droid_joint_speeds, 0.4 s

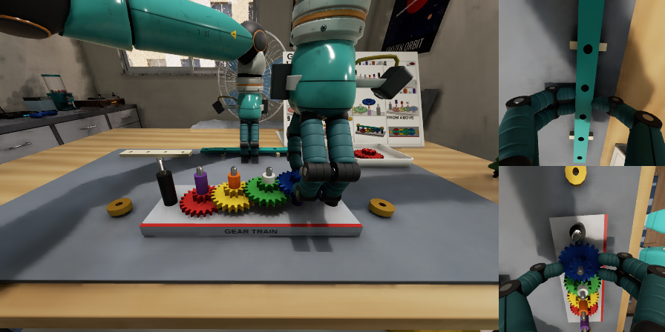R joints 117 53 -91 124 93 -73 -84, 377 -67 56, 0 0 -100, -100 1 0, 44, tips 0 -32 129, 12 29 130, -12 29 130. L joints 102 24 -70 57 -100 87 54, 596 1 9, 0 0 -100, 100 0 0, 18, tips 0 20 129, 12 -14 131, -12 -15 130. Torso joints 410. Base. Head 0 26. Camera 191 0 170, 90 0 -44, 0 -100 0

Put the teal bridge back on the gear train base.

[0.04, 0.03, 0.04, 0.01, 0.07, -0.04, -0.02, 0.71, 0.000, 0.008, -0.002, 0.000, -0.003, 0.000, 0.000, -0.003, 0.000, 0.04, 0.03, 0.02, 0.04, 0.03, 0.05, 0.02, 0.98, 0.000, 0.000, 0.000, 0.000, 0.000, 0.000, 0.000, 0.000, 0.000, 0.000, 0.000, 0.000, 0.000, 0.00, 0.00]
